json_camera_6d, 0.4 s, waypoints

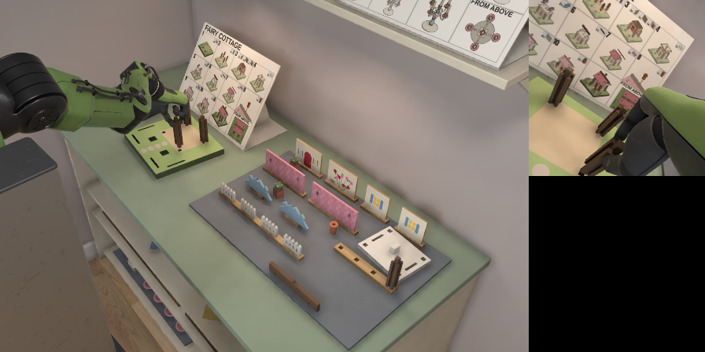R -271 -170 1609, 1 77 64, 84 -35 40, 6, tips 16 31 124, 16 58 125, 7 46 63, -10 43 56. Base. Camera 1859, 1 -77 -64
{"arm": {"position": [-0.271, -0.170, 1.609], "rotation": [-0.536, -0.538, 0.651, 0.844, -0.352, 0.404], "gripper": 0.006, "thumb": [0.016, 0.031, 0.124], "index": [0.016, 0.058, 0.125], "middle": [0.007, 0.046, 0.063], "ring": [-0.010, 0.043, 0.056]}, "base": [0.000, 0.000, 0.000]}

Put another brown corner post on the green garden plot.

{"arm": {"position": [-0.271, -0.166, 1.611], "rotation": [-0.542, -0.538, 0.646, 0.840, -0.355, 0.410], "gripper": 0.000, "thumb": [0.018, 0.050, 0.118], "index": [0.019, 0.040, 0.118], "middle": [0.007, 0.046, 0.063], "ring": [-0.010, 0.043, 0.056]}, "base": [0.000, 0.000, 0.000]}
